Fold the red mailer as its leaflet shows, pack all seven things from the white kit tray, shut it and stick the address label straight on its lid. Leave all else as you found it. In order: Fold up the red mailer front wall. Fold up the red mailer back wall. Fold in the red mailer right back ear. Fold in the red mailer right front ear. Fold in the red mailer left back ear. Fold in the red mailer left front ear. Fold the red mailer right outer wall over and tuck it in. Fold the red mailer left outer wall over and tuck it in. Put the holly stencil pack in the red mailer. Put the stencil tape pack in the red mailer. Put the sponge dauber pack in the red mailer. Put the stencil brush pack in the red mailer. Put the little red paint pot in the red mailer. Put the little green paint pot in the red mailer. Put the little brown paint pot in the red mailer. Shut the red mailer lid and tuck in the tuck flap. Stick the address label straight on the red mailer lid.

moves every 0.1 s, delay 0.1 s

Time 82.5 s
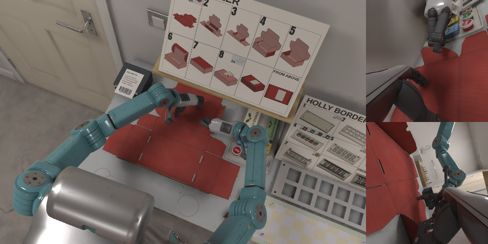C567 R528840393476580555408464512026t517518606i516576607m506544575e549797300 L505848410501600501408502461085t515504624i521406625m504402625e421797364

R519487496501503498500t499499500 L485481492499503500500m500506500
R519485499501503498500e513492493 L476478487500506500500t500499500i501500500m501500500
R517486500501503497500 L466486483500508500500t501485500i500510500m500504500
R510491501 L457492480499508500500t500499500i500501500m500502500
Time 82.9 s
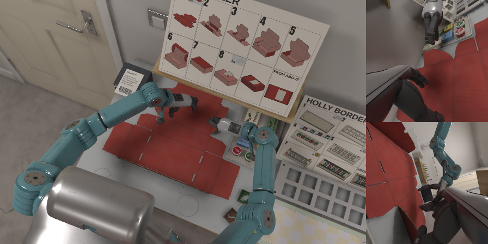C567 R536834392481580557407466516027t516518606i516576607m506544575e555795296 L498842405501600501406502466074t515497625i521409626m504407625e413799365

R503497501 L452494478499509500500t500491500i500506500m500505500
L450497477499509501500t499506500i500496500m500501500
L450499477499509501500
L451500476499509500500m500499500
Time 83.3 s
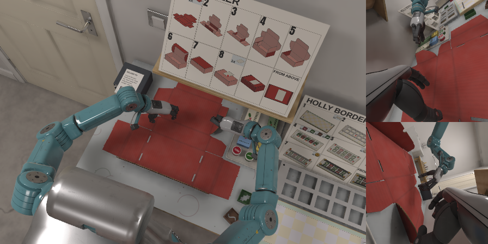C567 R538832393482580557407468516027t516518606i516576607m506544575e557794295 L478840396501600501403501478065t515492625i521412626m504411625e392802363

L452501476499509500500m500499500
L451502475499509501500
L450504475499509501500
L452506476499508500500e451479484
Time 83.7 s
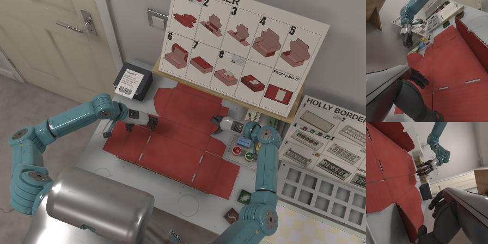C567 R538832393482580557407468516027t516518606i516576607m506544575e557794295 L457840386501600501400501490071t515496625i521410626m504410625e370800358

L457509478499508500500
L465515482499507500500
L473521488500506500500
L485517494
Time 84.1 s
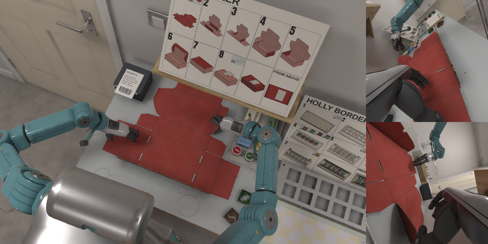C567 R538832393482580557407468516027t516518606i516576607m506544575e557794295 L441845377502600500400502501071t515496625i521410626m504410625e353792351

L495510498
L500506500
L500508500
Lt501500500
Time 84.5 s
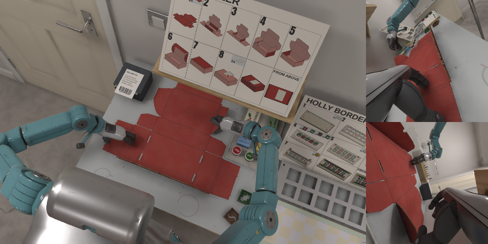C567 R538832392482580557407468516027t516518606i516576607m506544575e557794295 L438848377501600501400501503072t515497625i521410626m504410625e350791349

L499508500499501500500
hold
Lt500499500
hold
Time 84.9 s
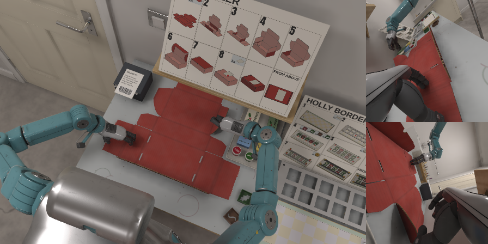C567 R538832392482580557407468516027t516518606i516576607m506544575e557794295 L439848377501600501400501504072t515498624i521410626m504410625e351792349

Rt500499501i500501502 Li500499500
Rt502495508i500507510m500501511 Lt500498500m500499501
Rt503486515i501518516m498513533
Rt499477515i503523514m498543547
Rt499477509i505517507m498557538
Rm500543517 Lm499498501
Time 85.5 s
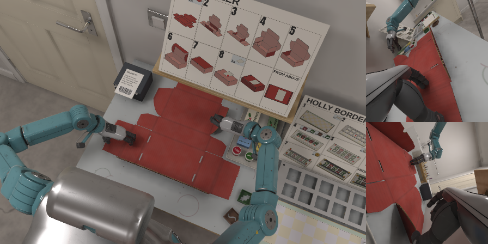C567 R538832392482580557407468516057t518504621i517595624m504556609e557794295 L439848377501600501400501504072t515498624i521410626m504410625e351791349

Rt499494500i502505499m501523501 Lt500497500
Rt499498499m500511499
Lt500497500
hold
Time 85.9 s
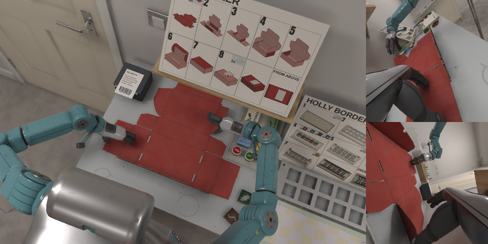C567 R538832392482580557407468516096t516488623i521605624m504603625e557794295 L438848377501600501400501504072t515498624i521410626m504410625e351791349

R500504503t500507501i500494501m500492500
R498510507t500513502i500489501m500488500
R496513511t500514502i500488501m500488500 Lt500496501
R496514511i500488500m500489500 Lm500498501
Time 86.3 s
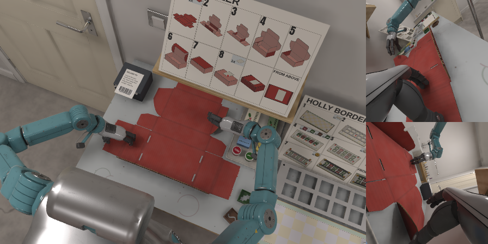C567 R537834393482580557407468516091t516493624i521599625m504599625e555794297 L438848377502600501400501504072t515498624i521410626m504410625e350791349

R497514511t500505500i500495500m500495500
R497515511i500496500m500495500
R497512509t499491498m500498500
R498506505t499500500i500493500m500495500
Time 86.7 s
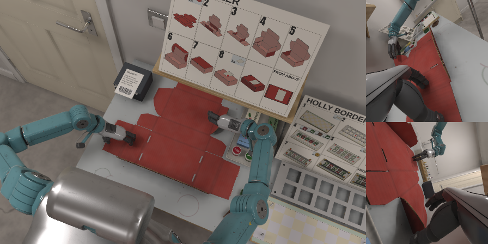C567 R536840398482580557407467516070t516504625i521589625m504589625e549792304 L438848377501600501400501504072t515497624i521410626m504410625e351791349

Rt500503500i500499500m500499500
Rt500502500
Rt500501499
Rt500502499i500498500m500498500
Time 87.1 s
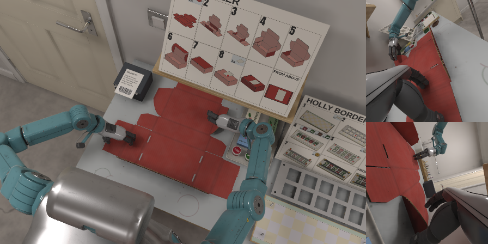C567 R535841399482580557407468516069t515503625i521587625m504587625e548792306 L438848377501600501400501504072t515497624i521410626m504410625e351791349

Ri500496500m500495500
Rt500505500i500496500 Lt499496501
Rt500506500i500495500m500495500
Rt500506500i500495500m500495500 Lt499496500m500498500
Rt500505500i500495500m500495500 Lt499496500
